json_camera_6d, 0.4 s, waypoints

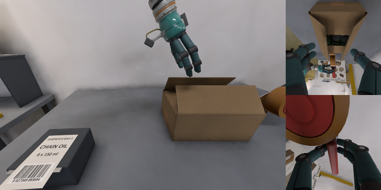R 571 -41 345, 5 -46 89, -59 -73 -34, 16, tips 0 -19 145, 12 14 146, -12 14 146. L 136 -91 317, 49 80 35, 2 -41 91, 86, tips 0 52 146, 12 -51 147, -12 -51 146. Base. Head 0 26. Camera 1072, 0 -90 -44
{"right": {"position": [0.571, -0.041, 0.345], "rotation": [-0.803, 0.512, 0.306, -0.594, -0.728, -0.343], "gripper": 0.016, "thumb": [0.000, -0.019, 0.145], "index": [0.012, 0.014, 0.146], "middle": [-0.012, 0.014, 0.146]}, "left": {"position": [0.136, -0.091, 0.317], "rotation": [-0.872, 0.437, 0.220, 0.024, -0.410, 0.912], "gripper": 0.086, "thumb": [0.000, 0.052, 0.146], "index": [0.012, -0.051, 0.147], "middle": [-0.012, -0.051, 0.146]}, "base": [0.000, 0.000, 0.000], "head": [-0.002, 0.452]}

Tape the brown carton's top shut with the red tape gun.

{"right": {"position": [0.570, -0.042, 0.344], "rotation": [-0.805, 0.509, 0.305, -0.592, -0.729, -0.345], "gripper": 0.001, "thumb": [0.000, 0.004, 0.134], "index": [0.012, -0.001, 0.139], "middle": [-0.012, -0.002, 0.139]}, "left": {"position": [0.138, -0.081, 0.322], "rotation": [-0.869, 0.453, 0.199, 0.014, -0.378, 0.926], "gripper": 0.087, "thumb": [0.000, 0.052, 0.146], "index": [0.012, -0.051, 0.146], "middle": [-0.012, -0.051, 0.146]}, "base": [0.000, 0.000, 0.000], "head": [-0.001, 0.452]}
